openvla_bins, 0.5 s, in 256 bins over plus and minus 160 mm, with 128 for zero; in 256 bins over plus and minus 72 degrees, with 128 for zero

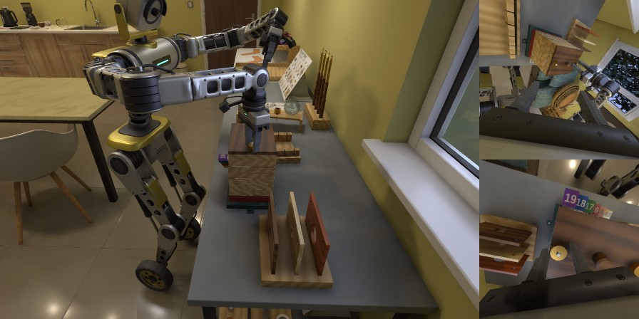R 40 -46 816, 0 83 56, -42 -50 75, 40. L 99 -358 991, -25 95 -21, 13 -18 -97, 75. Base. Camera 653, 0 -84 -55

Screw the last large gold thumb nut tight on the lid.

128 128 128 127 46 72 93 128 128 128 128 128 128 175 128 128 128
